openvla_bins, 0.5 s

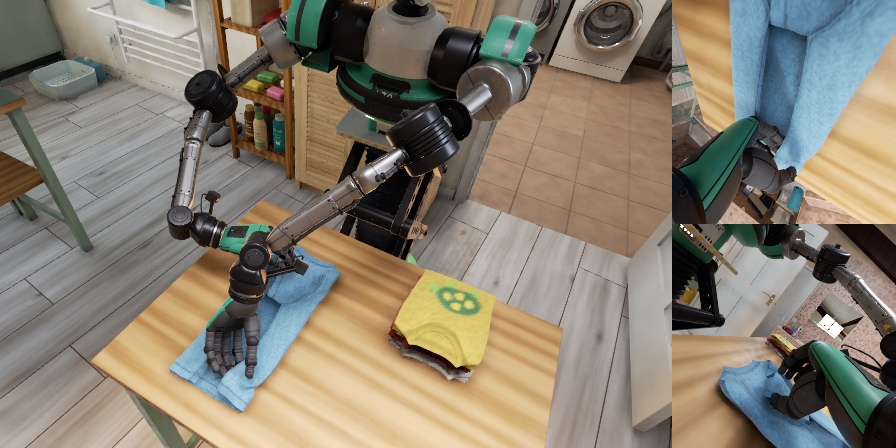R -119 78 906, 56 64 52, 82 -33 -47, 30, tips 15 25 125, 21 69 126, 4 69 125, -13 70 122, -27 72 109. L -164 259 735, 13 97 -22, 65 -25 -71, 22, tips 15 -28 125, 21 -65 125, 4 -66 125, -13 -66 122, -27 -68 109. Base. Camera 745, 6 -71 -70

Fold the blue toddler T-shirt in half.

118 121 127 129 130 139 79 128 128 128 128 128 128 128 128 128 128 128 128 128 128 128 117 114 132 134 121 138 58 128 128 128 128 128 128 128 128 128 128 128 128 128 128 128 128 128 128
